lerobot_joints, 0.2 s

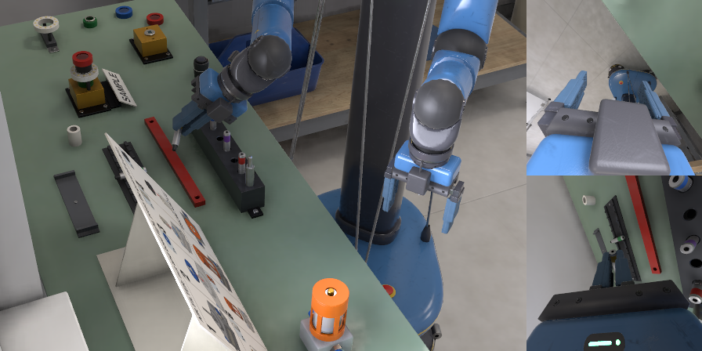R joints -27 11 94 -46 -102 -21, 522 -166 984, 30 -64 -71, -47 55 -69, 11. L joints 11 17 97 0 -114 -11, 520 299 981, 0 0 -100, 0 -100 0, 94. Torso joints 782. Base. Camera 1588 572 1980, -67 -35 -65, -49 87 2
{"right_j1.pos": -27.1, "right_j2.pos": 10.8, "right_j3.pos": 94.1, "right_j4.pos": -46.0, "right_j5.pos": -101.8, "right_j6.pos": -20.5, "right_grip.pos": 12, "left_j1.pos": 10.7, "left_j2.pos": 17.1, "left_j3.pos": 96.8, "left_j4.pos": 0.0, "left_j5.pos": -114.0, "left_j6.pos": -10.7, "left_grip.pos": 100, "t1.pos": 781.6, "forward.pos": 0.0, "left.pos": 0.0, "turn_left.pos": 0.0}

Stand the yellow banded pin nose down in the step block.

{"right_j1.pos": -31.6, "right_j2.pos": 6.7, "right_j3.pos": 97.3, "right_j4.pos": -53.8, "right_j5.pos": -101.1, "right_j6.pos": -36.2, "right_grip.pos": 0, "left_j1.pos": 10.7, "left_j2.pos": 17.1, "left_j3.pos": 96.9, "left_j4.pos": 0.0, "left_j5.pos": -114.0, "left_j6.pos": -10.7, "left_grip.pos": 100, "t1.pos": 781.6, "forward.pos": 0.0, "left.pos": 0.1, "turn_left.pos": 0.0}
